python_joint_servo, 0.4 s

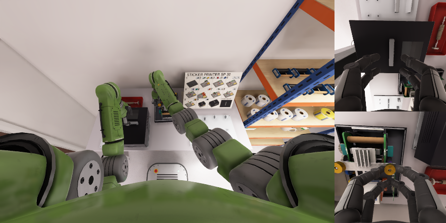R joints -27 40 9 46 141 117 71, 587 63 113, 0 1 -100, -12 99 1, 19, tips 19 -18 146, 18 17 147, -18 7 146, -18 -5 146. L joints 10 -39 83 71 115 153 -74, 409 253 202, 0 0 -100, 100 0 0, 46, tips 18 31 147, 18 -31 147, -18 -31 146, -18 31 147. Torso joints 848. Base. Head 0 60. Camera 101 1 827, 50 0 -87, 0 -100 0
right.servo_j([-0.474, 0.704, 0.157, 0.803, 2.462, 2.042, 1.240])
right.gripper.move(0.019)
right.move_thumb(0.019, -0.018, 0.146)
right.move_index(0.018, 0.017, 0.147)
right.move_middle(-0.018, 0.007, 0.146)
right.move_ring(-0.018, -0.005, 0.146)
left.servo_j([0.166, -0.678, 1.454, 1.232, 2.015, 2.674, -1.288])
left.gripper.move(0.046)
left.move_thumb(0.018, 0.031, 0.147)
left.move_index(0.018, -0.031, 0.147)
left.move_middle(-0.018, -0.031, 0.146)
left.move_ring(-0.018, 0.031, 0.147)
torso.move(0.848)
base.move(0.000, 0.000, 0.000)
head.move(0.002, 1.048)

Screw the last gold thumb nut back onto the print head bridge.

right.servo_j([-0.466, 0.695, 0.146, 0.836, 2.451, 2.061, 1.531])
right.gripper.move(0.005)
right.move_thumb(0.019, -0.010, 0.144)
right.move_index(0.018, 0.005, 0.142)
right.move_middle(-0.018, -0.004, 0.141)
right.move_ring(-0.018, 0.005, 0.141)
left.move_thumb(0.018, 0.030, 0.147)
left.move_index(0.018, -0.031, 0.146)
left.move_middle(-0.018, -0.032, 0.146)
left.move_ring(-0.018, 0.032, 0.147)
